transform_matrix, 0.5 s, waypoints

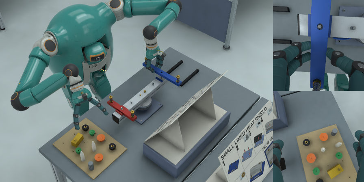R 511 -324 230, 64 -11 -76, -18 -98 -1, 126, tips 0 -75 146, 12 74 147, -12 74 147. L 419 175 156, 13 4 -99, 9 -100 -3, 21, tips 0 20 144, 12 -19 146, -12 -18 145. Base. Camera 1474 -882 1560, -52 45 -73, 68 74 -3
right matrix: 0.751 -0.183 0.635 0.511 -0.144 -0.983 -0.113 -0.324 0.645 -0.006 -0.764 0.230; gripper: 0.126; thumb: 0.000 -0.075 0.146; index: 0.012 0.074 0.147; middle: -0.012 0.074 0.147
left matrix: 0.988 0.086 0.129 0.419 0.081 -0.996 0.042 0.175 0.132 -0.031 -0.991 0.156; gripper: 0.021; thumb: 0.000 0.020 0.144; index: 0.012 -0.019 0.146; middle: -0.012 -0.018 0.145
base: 0.000 0.000 0.000

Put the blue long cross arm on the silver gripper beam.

right matrix: 0.750 -0.183 0.635 0.511 -0.144 -0.983 -0.113 -0.324 0.645 -0.007 -0.764 0.230
left matrix: 0.987 0.086 0.135 0.419 0.080 -0.996 0.048 0.175 0.139 -0.036 -0.990 0.148; gripper: 0.006; thumb: 0.000 -0.015 0.125; index: 0.012 0.011 0.131; middle: -0.012 0.010 0.132
